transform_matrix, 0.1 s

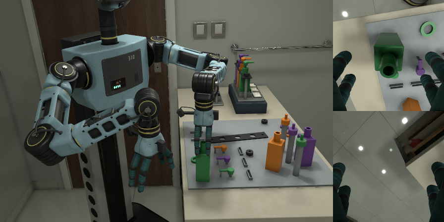R 470 -232 187, 0 0 -100, 0 100 0, 112, tips 19 -66 131, 19 66 131, -19 66 131, -19 -66 131. L 468 30 162, 0 0 -100, -51 86 0, 98, tips 18 57 132, 19 -57 131, -19 -57 131, -19 57 131. Base. Camera 987 -733 720, -61 67 -43, 76 65 -4
right matrix: -1.000 0.000 -0.002 0.470 0.000 1.000 0.001 -0.232 0.002 0.001 -1.000 0.187; gripper: 0.112; thumb: 0.019 -0.066 0.131; index: 0.019 0.066 0.131; middle: -0.019 0.066 0.131; ring: -0.019 -0.066 0.131
left matrix: -0.858 -0.514 0.001 0.468 -0.514 0.858 -0.002 0.030 0.000 -0.003 -1.000 0.162; gripper: 0.098; thumb: 0.018 0.057 0.132; index: 0.019 -0.057 0.131; middle: -0.019 -0.057 0.131; ring: -0.019 0.057 0.131
base: 0.000 0.000 0.000

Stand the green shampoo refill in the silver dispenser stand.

right matrix: -1.000 0.000 -0.002 0.470 0.000 1.000 0.000 -0.232 0.002 0.000 -1.000 0.187
left matrix: -0.858 -0.514 0.002 0.467 -0.514 0.858 -0.002 0.029 -0.001 -0.003 -1.000 0.149; gripper: 0.077; thumb: 0.018 0.047 0.132; index: 0.019 -0.046 0.131; middle: -0.019 -0.045 0.131; ring: -0.019 0.045 0.131
